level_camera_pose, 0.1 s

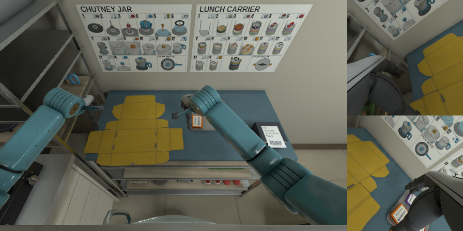R 54 536 416, -1 100 -1, -15 1 99, 96, tips 15 -12 123, 21 105 124, 4 106 125. L -318 536 415, 3 100 0, 29 -1 -96, 96, tips 15 12 123, 21 -105 124, 4 -106 125. Base. Head 0 52. Camera 732, 0 79 62, 100 0 0
R514634354499600499485501599096t500500500i500500500m500500500 L420634354503600500529499404096t500500500i500500500m500500500 B500500500 E500500

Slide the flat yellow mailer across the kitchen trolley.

R508637359500600496491504599096 L414637359503600497544496410096 E501500
